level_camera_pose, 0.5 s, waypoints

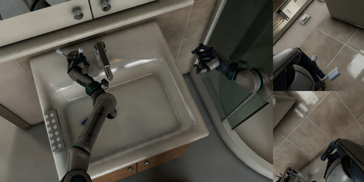R 203 881 474, -99 16 -5, -2 18 98, 27, tips 16 16 107, 16 80 106, 7 36 86, -9 31 79, -18 32 70. L -230 960 535, -4 3 100, 97 24 3, 1, tips 14 -40 122, 23 -55 121, 5 -55 123, -8 -29 64, -17 -31 56. Camera 1950, 0 93 37, 100 0 0
R551720368401516495498518598027t500500500i500500500m500500500r500500500l500500500 L442740384496503600597524503001t500500500i500500500m500500500r500500500l500500500

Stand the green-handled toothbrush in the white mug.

Rl500500501 L442740384496503600597524503017t500508500i500492501m500492500r499499507l499500505
